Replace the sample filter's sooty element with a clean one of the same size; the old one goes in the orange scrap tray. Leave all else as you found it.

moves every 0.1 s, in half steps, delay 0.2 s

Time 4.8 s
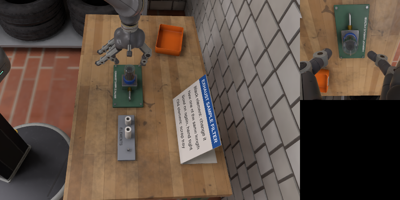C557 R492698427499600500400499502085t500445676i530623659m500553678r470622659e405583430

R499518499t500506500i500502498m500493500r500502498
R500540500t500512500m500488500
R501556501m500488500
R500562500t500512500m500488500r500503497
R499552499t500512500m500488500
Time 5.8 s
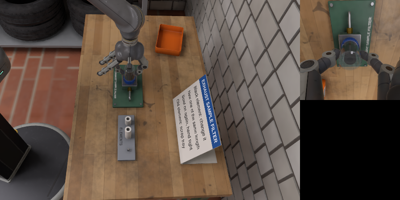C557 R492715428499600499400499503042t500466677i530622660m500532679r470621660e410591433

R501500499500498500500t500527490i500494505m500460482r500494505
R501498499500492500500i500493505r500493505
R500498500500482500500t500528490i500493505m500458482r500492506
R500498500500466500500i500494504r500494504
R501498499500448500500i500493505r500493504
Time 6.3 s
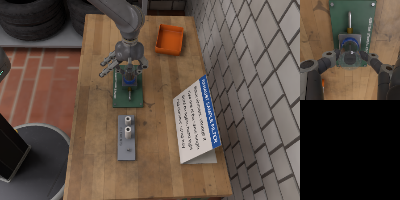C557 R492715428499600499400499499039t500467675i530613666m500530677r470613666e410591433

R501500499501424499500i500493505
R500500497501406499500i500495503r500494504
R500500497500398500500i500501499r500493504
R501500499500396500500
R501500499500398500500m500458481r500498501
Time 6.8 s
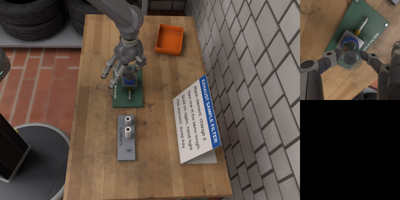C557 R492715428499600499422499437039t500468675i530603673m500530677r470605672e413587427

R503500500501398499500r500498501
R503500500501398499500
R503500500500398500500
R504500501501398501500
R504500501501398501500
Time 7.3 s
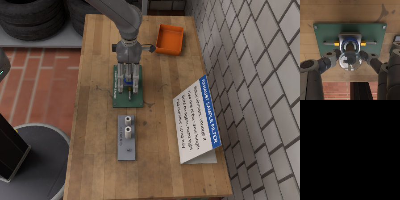C557 R492715428501600499510499400039t500468675i530603673m500530677r470599675e416583416

R503500503501398499500
R503502503501398499500
R503500503501398501500
R501500504501398501500
R501500504500398500500
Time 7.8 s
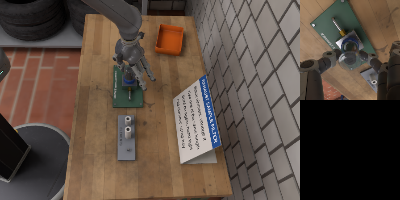C557 R492715427501600500588499453039t500468675i530603673m500530677r470599675e420581406

R501500504500398500500
R500500506501398501500
R500500506501400501500
R500500506501400501500
R499500504500398500500
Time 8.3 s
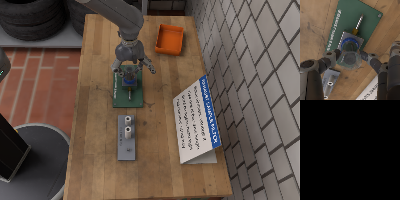C557 R492715427501600501588499547039t500467675i530603673m500530677r470599675e424581396

R497500506500398500500
R497502506499398501500
R496502504499398501500
R496502504501398501500
R496502504501398501500
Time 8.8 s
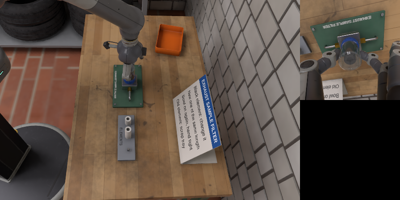C557 R492715427500600501510499600039t500467675i530603673m500530677r470599675e428583387

R496502501499398501500
R496502501499398501500
R496502501500400500500
R497502500500400500500
R497502500500402500500
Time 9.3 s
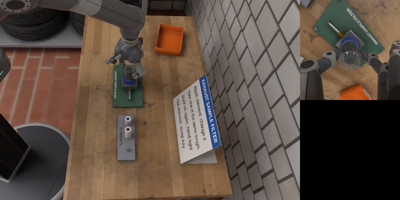C557 R492715427499600500422499563039t500468675i530603673m500530677r470599675e431586379

R499502499500420500500
R499502499500442500500
R499502499500468500500
hold
hold
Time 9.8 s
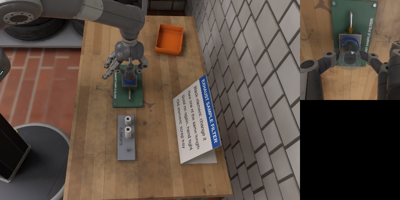C557 R492714428499600500400499493039t500468675i530603673m500530677r470599675e433589373

Rt500521493i500504498m500467488r500499500
R500502500500504500500t500507498i500501499m500488497
R500502500500506500500t500499500i500499500m500501500r500501500
R499502499500508500500t500498500i500499501m500502500r500501500
R499502499500524500500t500497500i500496502m500502500
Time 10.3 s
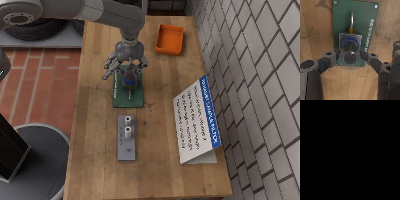C557 R492714428499600500400499493041t500467675i530604673m500531677r470598675e433589372

R499502499500544500500t500496500m500503500
R500500500499570499500t500493500i500511493m500506500r500512492
R500498500500592500500i500516490r500515491
R499498501500602500500t500496500i500518487m500504500r500516490
R500500500500602500500i500512491r500514490
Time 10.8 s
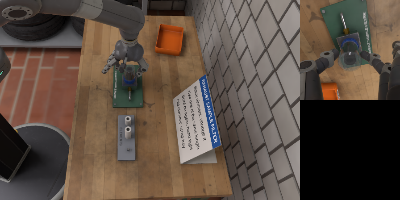C557 R492715428499600500406499535052t500461675i530607671m500536678r470605672e432587375

R500500500500602500500i500509492
R500500500500602500500i500505495
R499498499500602500500i500504496r500505496
R499500499500602500500
R500500500500602500500r500503497
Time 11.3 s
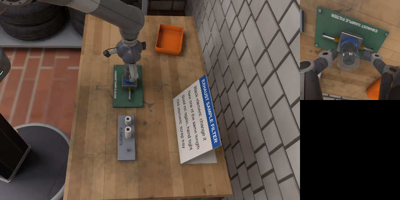C557 R492715428499600501479499598057t500458675i530622659m500539678r470621661e429584382

R500500500500602500500
R500498500500602500500
R500498500500602500500
R500500500500602500500
R500500500500602500500
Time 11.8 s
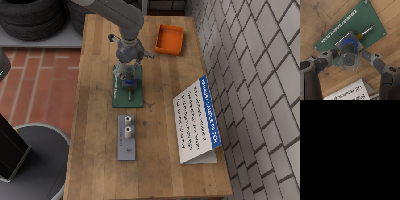C557 R492715428500600501571499571057t500458675i530624657m500539678r470624657e426582391

R500500500500602500500
R500498500500602500500
R500498500500602500500
R500498500500602500500
R499500499500602500500
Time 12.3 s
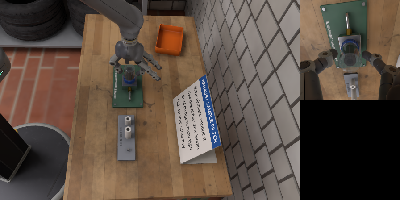C557 R492715428501600500598499479057t500458675i530624657m500539678r470624657e423581400

R499502499500602500500
R500502500500600500500
R500500500499602499500
R500500500499602499500
R497500500500602500500
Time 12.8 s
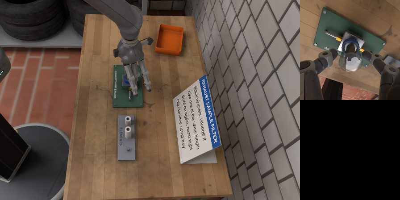C557 R493715428501600500536500407057t500458675i530624657m500539678r470624657e419582410

R499500499500602500500
R500500500500602500500
R500502500500600500500
R500502500500600500500
R500500500499602501500
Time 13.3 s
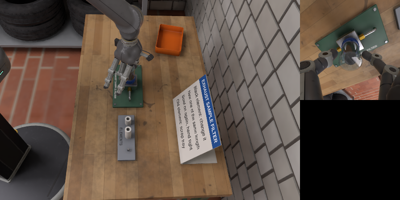C557 R492715428500600500441499419057t500458675i530624657m500539678r470624657e415584421

R500500500499600501500
R500500500499580499500
R499500499499558499500
R499500499500530500500
R500502500500508500500
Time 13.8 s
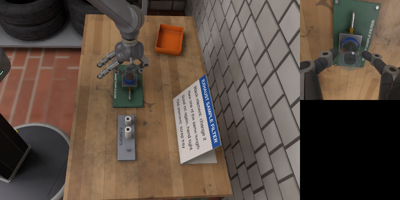C557 R492715428499600499400499494057t500458675i530624657m500539678r470624657e411590431

R501500499
hold
hold
hold
Rt500508501m500492501
R500500500500498500500t500511501m500489501
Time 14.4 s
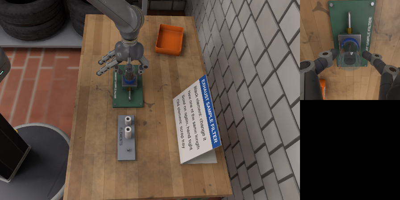C557 R492715427499600499400499502057t500458675i530624657m500539678r470624657e410591433

R500500500500496500500t500512500m500489500
R500500500500494500500t500503499m500496499
R500500500500482500500t500512496i500496503m500481493r500496504
R500500500500466500500t500522492i500494505m500465486r500493506
R500498500500436500500t500528490i500492506m500458481r500493506
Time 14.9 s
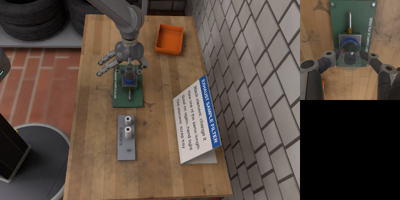C557 R492715428499600499400499498042t500466676i530624657m500531678r470624657e410591433

R500498500500408500500i500492506r500492506
R500498500500398500500t500528490i500492506m500458481r500492506
R500498500500396500500i500492505r500492506
R501498501500396500500i500492505r500492505
R501498501501398501500i500492505r500492505
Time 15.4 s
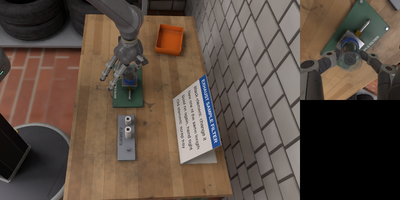C557 R492715428500600499429499430039t500468675i530613666m500530677r470613667e413587426

R503498500501398501500
R503498500501396499500i500493504r500493504
R501498501501396499500i500493504m500457481
R503498503500396500500i500493504
R503498503500396500500i500494503r500497501
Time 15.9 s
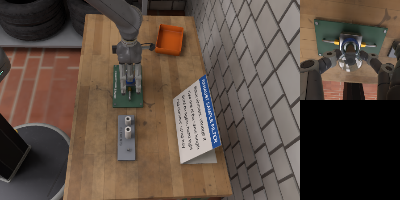C557 R492715428501600499521499402038t500468675i530602672m500530678r470602673e417583415

R501498504501398501500
R501498504501398501500r500498501
R501498504501398501500r500497501
R501498504501396501500
R501498504501396501500
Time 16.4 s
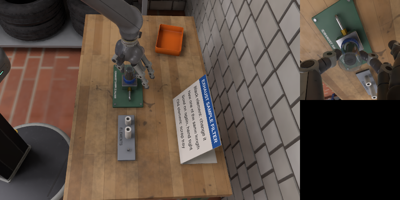C557 R492715428501600500594499465038t500468675i530595676m500530678r470598675e421581404

R500498506503396500500
R500498506500398500500
R500500506500398500500
R497500506501396501500
R497500506501396501500
